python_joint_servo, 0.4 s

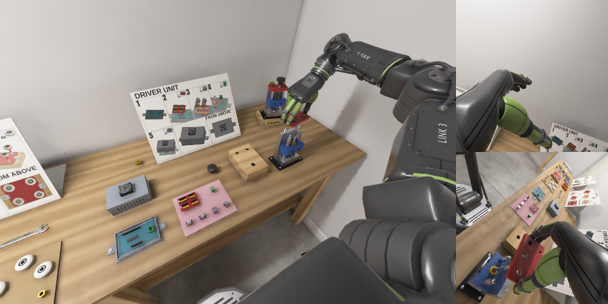R joints 118 67 -125 53 -39 100 68, 439 -500 233, 10 3 -99, -12 99 2, 85, tips 15 -4 125, 24 96 126, 7 96 126, -10 43 56, -22 42 51. L joints 104 56 -33 127 66 -93 106, 398 191 608, 65 -64 -41, -76 -54 -37, 96, tips 15 12 123, 21 -106 124, 4 -106 125, -13 -107 122, -28 -104 102. Torso joints 472. Base. Head -29 45. Camera 94 -41 583, 62 -34 -71, -48 -88 0
right.servo_j([2.058, 1.164, -2.174, 0.931, -0.681, 1.738, 1.178])
right.gripper.move(0.085)
right.move_thumb(0.015, -0.004, 0.125)
right.move_index(0.024, 0.096, 0.126)
right.move_middle(0.007, 0.096, 0.126)
right.move_ring(-0.010, 0.043, 0.056)
right.move_little(-0.022, 0.042, 0.051)
left.servo_j([1.819, 0.981, -0.584, 2.209, 1.156, -1.628, 1.846])
left.gripper.move(0.096)
left.move_thumb(0.015, 0.012, 0.123)
left.move_index(0.021, -0.106, 0.124)
left.move_middle(0.004, -0.106, 0.125)
left.move_ring(-0.013, -0.107, 0.122)
left.move_little(-0.028, -0.104, 0.102)
torso.move(0.472)
base.move(0.000, 0.000, 0.000)
head.move(-0.500, 0.787)

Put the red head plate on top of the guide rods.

right.servo_j([2.045, 1.218, -2.177, 0.941, -0.696, 1.651, 1.235])
right.gripper.move(0.070)
right.move_thumb(0.016, 0.021, 0.127)
right.move_index(0.023, 0.080, 0.128)
right.move_middle(0.006, 0.085, 0.126)
right.move_little(-0.021, 0.042, 0.051)
left.servo_j([1.817, 0.983, -0.583, 2.208, 1.156, -1.626, 1.845])
